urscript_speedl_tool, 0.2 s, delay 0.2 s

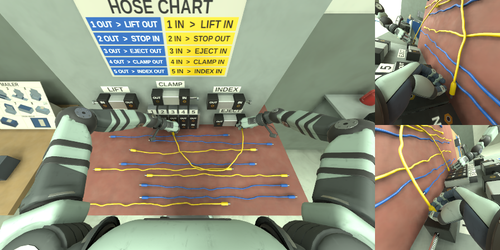R 316 648 443, 0 94 35, -100 0 0, 8, tips 13 29 104, 20 49 105, 5 50 105, -9 34 54. L -81 681 442, 0 93 36, -100 0 1, 2, tips 13 -30 104, 20 -45 105, 5 -43 105, -8 -34 56. Base. Head 0 54. Camera 1546, 0 81 58, 100 0 0

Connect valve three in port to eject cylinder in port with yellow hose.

speedl(in_tool([-0.010, 0.002, -0.003, -0.01, 0.00, -0.02]), a=5) # right
rq_move(255) # right
set_thumb([0.001, 0.006, -0.003]) # right
set_index([-0.002, -0.006, -0.001]) # right
set_middle([0.000, -0.006, -0.003]) # right
set_ring([0.000, 0.000, -0.006]) # right
speedl(in_tool([-0.009, 0.004, -0.002, 0.01, 0.00, 0.02]), a=5) # left
rq_move(255) # left
set_thumb([-0.002, -0.013, -0.007]) # left
set_index([-0.002, 0.008, -0.001]) # left
set_middle([0.000, 0.009, -0.002]) # left
set_ring([0.000, 0.000, 0.000]) # left
set_base([0.000, 0.000, 0.00])
set_head([0.00, 0.00])
